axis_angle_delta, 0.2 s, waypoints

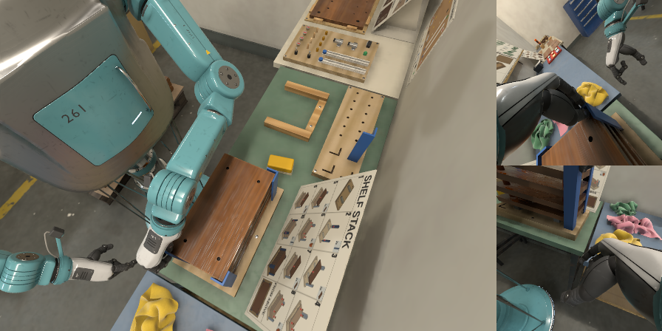R 217 -251 54, -20 46 -87, 98 13 -15, 49, tips 15 4 124, 15 92 126, 6 43 72. L 377 -152 196, -2 0 -100, -8 100 0, 0, tips 16 -37 124, 21 -53 125, 4 -52 125. Base. Camera 615 -79 808, -31 33 -89, 80 59 -6

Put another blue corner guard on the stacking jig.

right position: 0.0 0.0 0.0; gripper: 4.8; thumb: 0.0 0.0 0.0; index: 0.0 0.0 0.0; middle: 0.0 0.0 0.0
left position: 0.1 0.0 -0.3; gripper: 0.0; thumb: 0.0 -1.0 -0.4; index: -0.1 0.7 -0.3; middle: 0.1 0.4 -0.2
base: 0.0 0.0 0.0
